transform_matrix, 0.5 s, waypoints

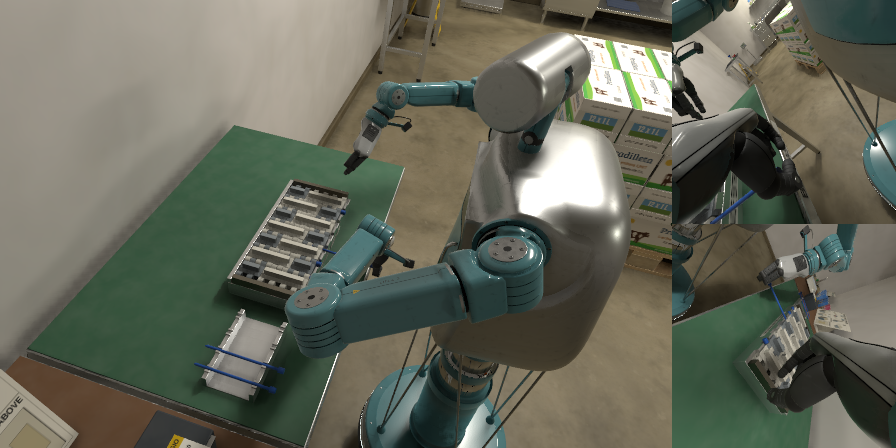R 441 -268 124, 42 0 -91, 0 100 0, 11, tips 16 29 124, 15 65 126, 6 44 74. L 283 -25 31, 0 0 -100, 0 100 0, 9, tips 18 -29 106, 18 -64 107, 7 -44 74. Base. Camera 208 812 911, 17 -72 -67, -95 -30 8
right matrix: -0.907 -0.003 0.422 0.441 -0.002 1.000 0.003 -0.268 -0.422 0.002 -0.907 0.124; gripper: 0.011; thumb: 0.016 0.029 0.124; index: 0.015 0.065 0.126; middle: 0.006 0.044 0.074
left matrix: -1.000 -0.005 0.004 0.283 -0.005 1.000 0.000 -0.025 -0.004 0.000 -1.000 0.031; gripper: 0.009; thumb: 0.018 -0.029 0.106; index: 0.018 -0.064 0.107; middle: 0.007 -0.044 0.074
base: 0.000 0.000 0.000

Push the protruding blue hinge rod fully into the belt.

right thumb: 0.015 0.028 0.124; index: 0.015 0.065 0.125; middle: 0.006 0.044 0.073
left matrix: -0.994 -0.005 0.110 0.333 -0.005 1.000 -0.002 -0.031 -0.110 -0.002 -0.994 0.034; gripper: 0.005; thumb: 0.018 -0.031 0.106; index: 0.018 -0.061 0.107; middle: 0.006 -0.044 0.073
